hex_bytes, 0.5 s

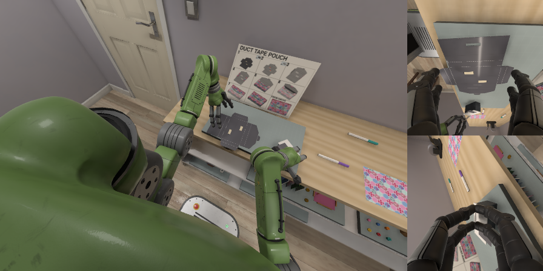R 384 545 227, 77 56 29, -53 83 -21, 0, tips 18 -4 145, 18 5 145, -18 4 145, -18 -6 145. L 98 547 460, 35 92 -20, 49 0 87, 126, tips 19 74 146, 18 -74 146, -18 -74 147, -18 74 147. Base. Camera 652, 0 85 52, 100 0 0

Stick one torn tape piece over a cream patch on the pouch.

5E97C768B5D7611646FFF800800800800800800800800800800800800800800800800800800000800800800800800800800800800800800800800800800
